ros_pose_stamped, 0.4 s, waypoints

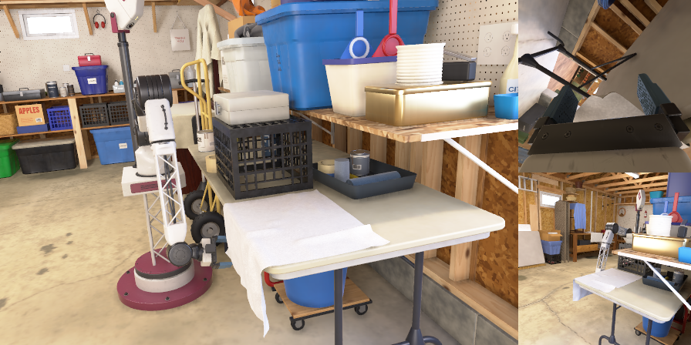R 245 -827 546, 98 0 -17, 12 71 70, 94. Camera -2 -2274 1270, 25 93 -27, 96 -28 -6
pose: {position: {x: 0.2449, y: -0.8268, z: 0.5460}, orientation: {x: 0.293, y: 0.708, z: 0.247, w: 0.593}}
gripper: {position: 0.0940}

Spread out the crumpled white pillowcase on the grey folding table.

pose: {position: {x: 0.2490, y: -0.8266, z: 0.5450}, orientation: {x: 0.293, y: 0.708, z: 0.247, w: 0.593}}
gripper: {position: 0.0750}
